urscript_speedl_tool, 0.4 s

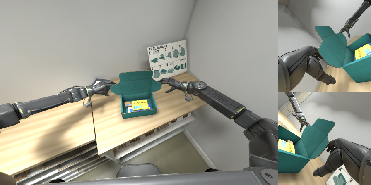R 161 445 440, -59 75 29, -68 -66 33, 74, tips 13 -2 105, 18 88 104, 3 81 105, -11 81 102, -23 81 89. L -183 448 420, 54 75 38, -62 66 -42, 74, tips 12 2 104, 17 -88 104, 3 -81 105, -11 -81 102, -22 -79 90. Base. Head -3 48. Camera 1445, 0 74 67, 100 0 0

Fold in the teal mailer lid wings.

speedl(in_tool([-0.008, -0.014, 0.008, -0.26, -0.20, 0.20]), a=5) # right
rq_move(31) # right
set_thumb([0.000, 0.000, 0.000]) # right
set_index([0.000, -0.017, 0.002]) # right
set_middle([0.000, 0.000, 0.000]) # right
set_ring([0.000, 0.000, 0.000]) # right
set_little([0.000, 0.001, 0.002]) # right
speedl(in_tool([-0.007, 0.022, -0.003, 0.25, -0.27, -0.29]), a=5) # left
rq_move(28) # left
set_thumb([0.000, 0.000, 0.000]) # left
set_index([0.003, 0.012, 0.002]) # left
set_middle([0.000, 0.000, 0.000]) # left
set_ring([0.000, 0.000, 0.000]) # left
set_little([0.000, 0.000, 0.000]) # left
set_base([0.000, 0.000, 0.000])
set_head([0.00, 0.00])
